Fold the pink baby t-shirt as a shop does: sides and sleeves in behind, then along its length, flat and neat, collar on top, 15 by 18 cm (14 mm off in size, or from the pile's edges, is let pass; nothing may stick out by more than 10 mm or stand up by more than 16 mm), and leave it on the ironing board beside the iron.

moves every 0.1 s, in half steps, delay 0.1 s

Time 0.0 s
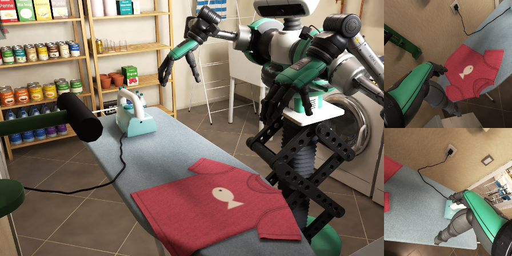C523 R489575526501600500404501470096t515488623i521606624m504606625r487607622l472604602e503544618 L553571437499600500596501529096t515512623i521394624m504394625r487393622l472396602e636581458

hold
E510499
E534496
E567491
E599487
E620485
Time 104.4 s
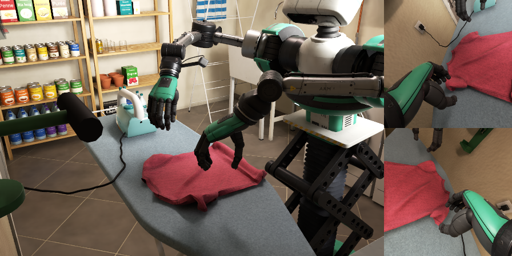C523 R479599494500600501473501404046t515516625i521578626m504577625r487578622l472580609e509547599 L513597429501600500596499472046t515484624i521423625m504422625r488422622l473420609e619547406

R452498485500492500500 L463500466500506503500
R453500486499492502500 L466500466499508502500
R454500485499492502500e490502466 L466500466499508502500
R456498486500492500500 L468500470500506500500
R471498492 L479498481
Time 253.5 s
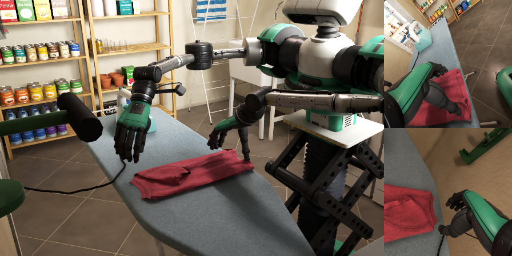C523 R461607459488599493485491402053t515513625i521581625m504581625r488582622l472583609e504561562 L526616484499600502565502424096t516511624i521396624m504396625r487395622l472398603e604557409

R498498506501522491500m500499500l500499500 L498478472498488499500t499497501i500503501r500503500l500501501
R498500503502522494500 L498476464498486499500t500493502i500505501m500501500
R497502505502524494500t500502500i500499500r500499500 L497476459498484499500t500499500i500501500m500502500r501500500l499501500
R498504503503524492500t500501500 L495476455498482499500t500498500i500501500m500501500r500504500
R496506502503524492500t500501500e500488493 L495478452498480499500t500496501i500502501m500502501r500506500l500503501e527484497
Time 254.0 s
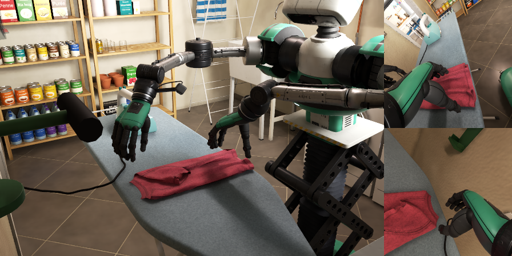C523 R460607460494600497463495407051t515514625i521580625m504580625r488581622l472582609e504559563 L526610475500600501574501433091t515506625i521400626m504398625r488398622l472401605e610554407

R496508502503522492500m500499500 L493480451498480499500t500498500i500503500m500504501r500502500l500502501
R496510502503522492500i500499500r500499500l500499500 L492480450498480499500t500498499i500503499m500505500r500504500l500503502
R497512500503522492500 L490484451500478500500i500501499r500504500
R497512500503522495500t500501500 L489488453500478500500t500498499i500502499m500504499l500504502
R496514502503522495500 L490492456498480499500t500495500i500505500m500505500r500504500
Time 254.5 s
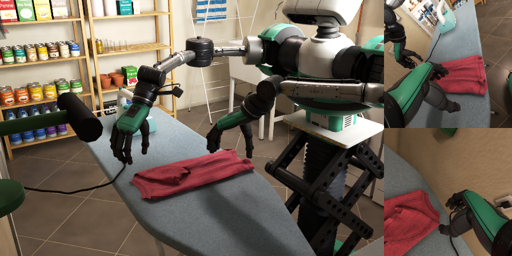C523 R460609461501600500444501417050t515514625i521579625m504579625r488580622l472581609e504557560 L524605461500600501586501449084t515502624i521404625m504403625r487406622l472405607e616552405

R497514500503520495500 L486494461498482499500t500494500m500505500r500504500l501503501
R497514500503520495500 L485498465500482500500t500497500i500501500m500501500
R497514500503518495500i500499500m500499500r500499500 L485498465500482500500t500493500i500504500m500502500r500503500l500502501
R499514502503518495500 L484500464500484500500t500498500m500504500
R499514502504516498500 L481500464500484500500t500495500i500503500m500502500r500503500l500502501
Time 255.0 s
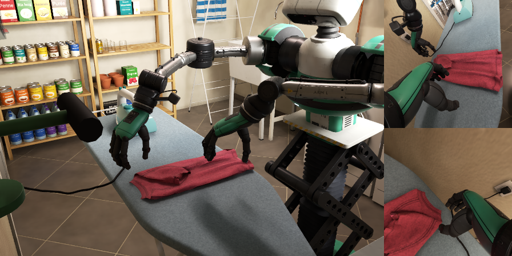C523 R459613461506600503430506429049t515515625i521578625m504579625r488579622l472581609e505557557 L520604451500600501593500465070t515494624i521410625m504409625r488411622l472409609e619552405

R499514502503514500500e503494490 L482500467502482501500t500499500m500501500r500501500e497492500
R500514500502514501500 L480500466502482501500r500502500l500502500
R501512498500514500500 L478498465502482501500t500494500i500504500m500503500
R501512498500512500500 L478500465503482500500t500498500m500504500r500503500l500502500
R500514500502512501500 L478500465503482500500t500496500i500502500m500502500
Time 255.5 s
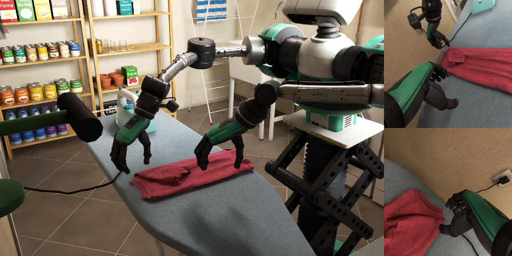C523 R459617461507600503421508439048t515515625i521578625m504578625r488579622l472581609e506557554 L515604441500600503598501480062t515490624i521414625m504412625r488413622l472412609e618551405

R500514500502512501500 L476500465503482500500t499500500i500501500m500501500r500501500
R502514501500510500500 L476500465503482500500t500499500i500501500r500501500l500501500
R502512501500508500500 L474498464504480501500t500494500i500504500m500502500r500502500l500502500
R499512502500506500500 L471498465504480501500t499500500i500502500m500504500
R500510500 L471500465504482501500t500496500i500502500m500502500r500502500l500501500
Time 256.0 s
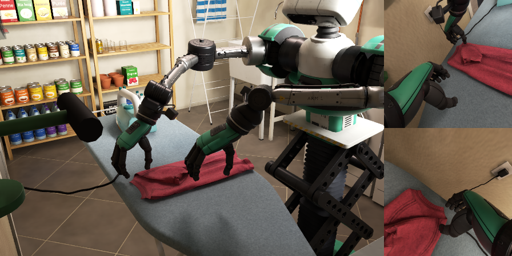C523 R459621461507600503416508447048t515515625i521578625m504578625r488579622l472581609e506558553 L508604432499600507600501498055t515486624i521417625m504415625r488416622l472415609e615551406

R500510500 L471500465504482501500t500502500m500503500
R500510500 L470500466506480499500t500501500m499500500r500502500l500501500e477492508
R502510501 L467500467506480499500i500501500m500502500
R502508501 L467498467504480501500t500499500m500501500l500501500
R500510500 L467502467506480499500t500495500i500503500
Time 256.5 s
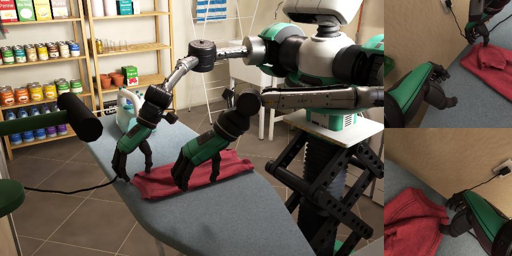C523 R459624461507600503415508448048t515515625i521578625m504578625r488579622l472581609e507559552 L499604423499599512599499516054t515487624i521419625m504418625r488419622l472416609e609551408

R498506499 L471498472506482499500t500499500i500501500m500502500
L483500486t500501500
Lm500501500
Ri500501500
hold
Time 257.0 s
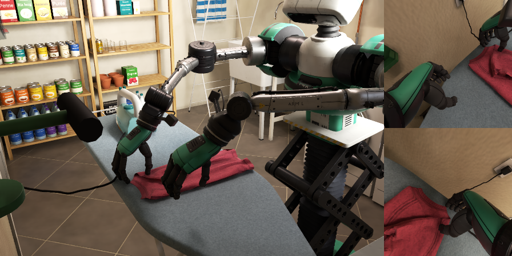C523 R459625461507600503415508448048t515515625i521578625m504578625r488579622l472581609e507560552 L494605418498599515597498525051t515486624i521420625m504420625r488419622l472417609e604552409

R502500501503502500500t500502500i500499500r500497500l500496500 L500498500
R502502501t500509499i500495500m500498500r500494500l500493500
R502504501504502498500t501516497i500491499m500496499
R503504502t501520496i500488498m500493499r500495500l500496500
R503504502502500497500t501516496i500489498m500493499r500495500l500496500
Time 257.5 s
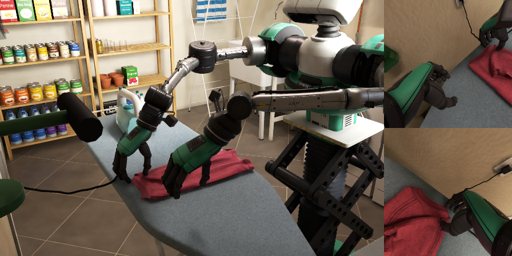C523 R459625461508600505414509449032t516526623i521572625m504575625r488573622l472575609e507560551 L494604418498599515597498525051t515486624i521420625m504420625r488419622l472417609e604552409

R502502504t501510498i500492499m500494499r500495500l500495500
R503502502501500498500t501506499i500494500m500495500r500495500l500494500
R503500502501502498500t500502500i500497500m500496500r500495500l500495500
R502500501502502497500t500503500i500497500m500496500r500495500l501496500
R502502501t499501501r500496500l501496500
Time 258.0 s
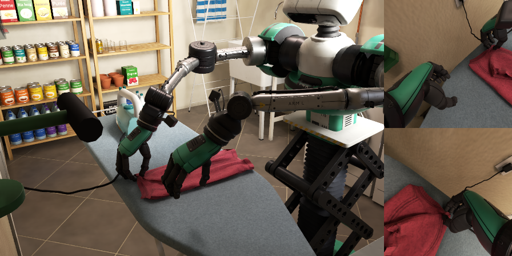C523 R460625462509599506414511450010t517539621i521562624m504566624r488565622l472567609e507560551 L494604418498599515597498525051t515486624i521420625m504420625r488419622l472417609e604552409

R502502501501500498500t500503500i500497500m500497500r500497500
R503504502502500497500t500502500r500497500l500497500
Rt500506498i500495499m500496500r500497500l500497500
R503504502501502498500r500497500l500497500
R502502504501502498500t500508498i500494499m500496500
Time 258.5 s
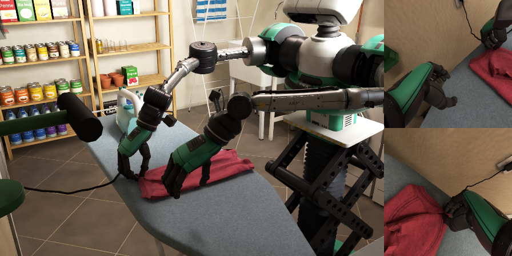C523 R460625462512599507414514450004t516541621i521559624m504561624r488560622l473562609e507560550 L494604418498599515597498525051t515486624i521420625m504420625r488419622l472417609e604552409

R502502504502500497500t501508497i499494498r500498500l500498500
R503504502502500497500t501508497i499493498m500497499r500498500l500498500
R503504502t501509497i499492498m500497499r500497500l500497500
R502502504501502498500
R502504504502502497500
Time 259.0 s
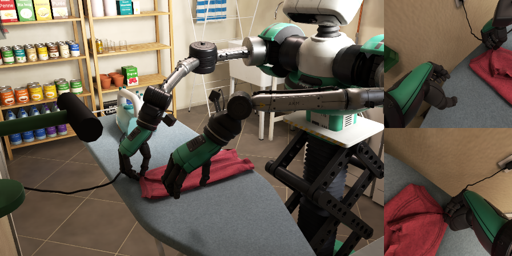C523 R461625462513599508414516451000t516543621i520558624m504557623r488556622l473558609e507560550 L494604418498599515597498525051t515486624i521420625m504420625r488419622l472417609e604552409

R502504504t501510496i500491497m500497499r500498500l500498500
R503504502502500497500m500497500
hold
hold
Rt501511496i499490497m500497499l500499500
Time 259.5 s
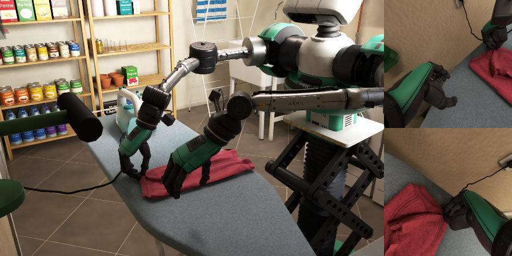C523 R461625463516598509414518452000t516543622i521558625m504556624r488554622l472555609e507560549 L494604418498599515597498525051t515486624i521420625m504420625r488419622l472417609e604552409

Rr500499500
hold
Ri500490497m500497499l500499500
Rt501512496r500499500
R503504502t501512495i500489496
R503504502t501513495m500496499l500499500
R502504501r500499500
hold
R502502501i499489496l500499500
R502498501497500498500
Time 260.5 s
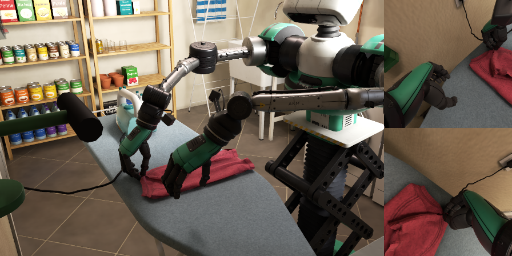C523 R461625463516598509414518452000t516543622i522557625m504555625r488552622l472554609e507560549 L494604418498599515597498525051t515486624i521420625m504420625r488419622l472417609e604552409

R500494503494502498500i499488496
R499490502494502498500r500499500
R499488502491500499500m501496498
R500488500490500497500t501514494
R499488502490502497500
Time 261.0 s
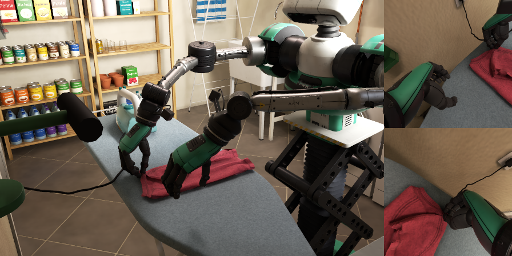C523 R461623463517598503414517451000t516543622i522557625m504555625r488551622l472553609e507560552 L494604418498599515597498525051t515486624i521420625m504420625r488419622l472417609e604552409

R499490502490502497500
R499490502490500497500
R500490503488500496500
R500490503486500495500
R499492502486500495500
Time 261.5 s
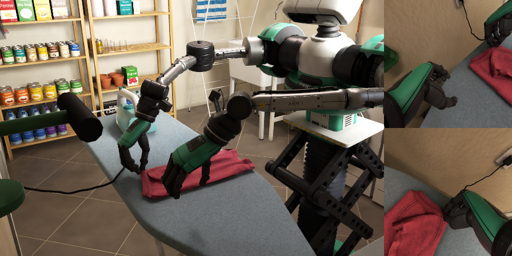C523 R461620463520598493414514451000t516543622i522557625m505555625r488551622l472553609e505560557 L494604418498599515597498525051t515486624i521420625m504420625r488419622l472417609e604552409

R499492502486500495500
R499492502483500496500
R500492503482500494500
R500492503482500494500
R499490504482500494500
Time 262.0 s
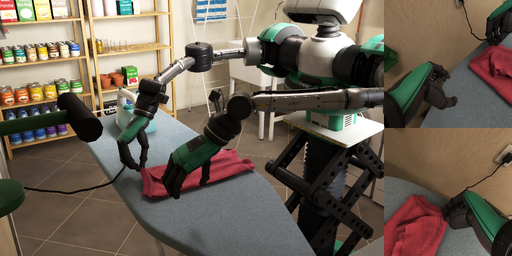C523 R461618463525595479415511449000t516543622i522557625m505555625r488551622l472553609e504563564 L494604418498599515597498525051t515486624i521420625m504420625r488419622l472417609e604552409

R500492503482500494500
R500494503479500495500
R499492502479500495500
R500494503482498494500
hold
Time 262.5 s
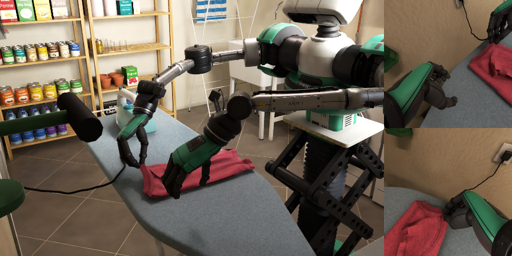C523 R461616463529588462415506447000t516543622i522557625m505555625r488551622l472553609e504566571 L494604418498599515597498525051t515486624i521420625m504420625r488419622l472417609e604552409

hold
hold
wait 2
R499498502496500499500 L481504513500502497500t500502500i500499500m500499500r500499500l500499500
R500496500493500500500 L460508525499502494500t500503500i500497500m500498500r500498500l500498500
R499496502492502501500 L454510531499502492500m500498500
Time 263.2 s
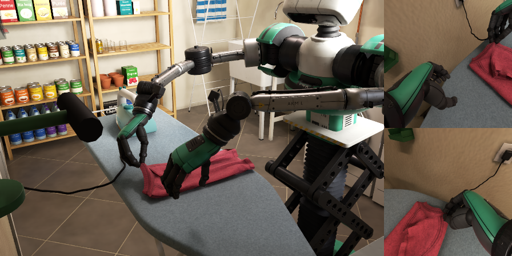C523 R461616463530586459416505447000t516543622i522557625m505555625r488551622l472553609e504568573 L493605419498599515597498525052t515487624i521420625m504419625r488419622l472417609e602552410

R500496503493502500500 L456510528499504492500t500502500m500498500r500498500l500498500
R502494501491500499500 L460512525500504493500t500502500i500499500m500498500
R502494501491500499500 L463512525499502494500t500502500i500498500m500498500r500498500l500498500
R502496501493500500500 L467512526499502494500m500498500
R500494500493500500500e499496509 L471512524499502494500t500502500i500498500m500498500r500498500l500499500
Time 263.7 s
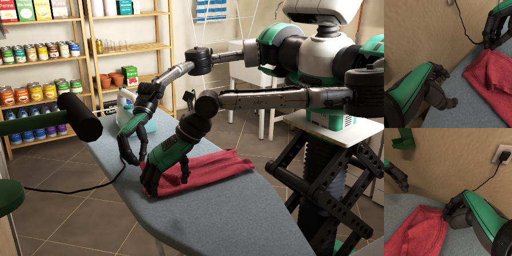C523 R461615463530583453415501447000t516543622i522557625m505555625r488551622l472553609e504569576 L482608426506599515597490522059t515490624i521417625m504416625r488416622l472413609e587554419

R500494500493500500500 L473512520499502494500e465502532
R502496501494500501500 L476514520501504496500t500502500i500498500m500498500r500498500l500499500
R500494503496500499500 L481512521501504496500m500499500
R502496501496500499500 L486516520501502496500m500499500l500499500
R500498500496500499500 L486516517500502497500
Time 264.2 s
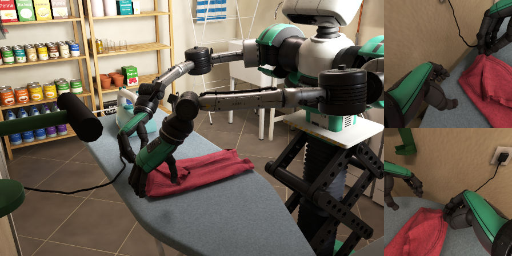C523 R461613463530580448415498447000t516543622i522557625m505555625r488551622l472553609e504569578 L475612432512598515597485519063t515492624i521414625m504414625r488413622l472411609e577556427

R500498500497500500500 L486518517501502496500t500501500i500499500m500499500r500499500l500499500
R500498500 L487518515501502496500
L488516514501504496500
L492516511
R500498500498500499500 L496516509500500497500
